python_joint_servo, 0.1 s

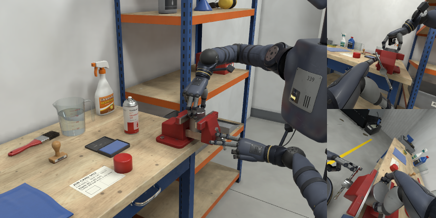R joints 30 84 -28 137 84 -59 6, 386 -244 1033, 0 0 -100, 71 70 0, 53, tips 15 13 124, 24 81 126, 7 81 125, -10 43 56, -22 42 51. L joints 21 25 -94 125 -54 -52 124, 266 -142 927, 16 -86 -49, -91 7 -41, 96, tips 15 12 123, 29 -137 104, -6 -154 101, -9 -33 67, -20 -34 63. Torso joints 730. Camera 692 804 1458, -15 -92 -35, -99 17 -1
right.servo_j([0.522, 1.462, -0.487, 2.392, 1.466, -1.023, 0.112])
right.gripper.move(0.053)
right.move_thumb(0.015, 0.013, 0.124)
right.move_index(0.024, 0.081, 0.126)
right.move_middle(0.007, 0.081, 0.125)
right.move_ring(-0.010, 0.043, 0.056)
right.move_little(-0.022, 0.042, 0.051)
left.servo_j([0.360, 0.439, -1.646, 2.188, -0.939, -0.915, 2.156])
left.gripper.move(0.096)
left.move_thumb(0.015, 0.012, 0.123)
left.move_index(0.029, -0.137, 0.104)
left.move_middle(-0.006, -0.154, 0.101)
left.move_ring(-0.009, -0.033, 0.067)
left.move_little(-0.020, -0.034, 0.063)
torso.move(0.730)

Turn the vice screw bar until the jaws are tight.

right.servo_j([0.521, 1.462, -0.487, 2.392, 1.467, -1.022, 0.110])
right.gripper.move(0.038)
right.move_thumb(0.016, 0.037, 0.120)
right.move_index(0.023, 0.070, 0.124)
right.move_middle(0.006, 0.068, 0.122)
right.move_ring(-0.011, 0.043, 0.055)
right.move_little(-0.021, 0.042, 0.051)
left.servo_j([0.361, 0.426, -1.647, 2.197, -0.926, -0.925, 2.130])
left.move_index(0.032, -0.136, 0.105)
left.move_ring(-0.010, -0.033, 0.068)
left.move_little(-0.018, -0.034, 0.063)
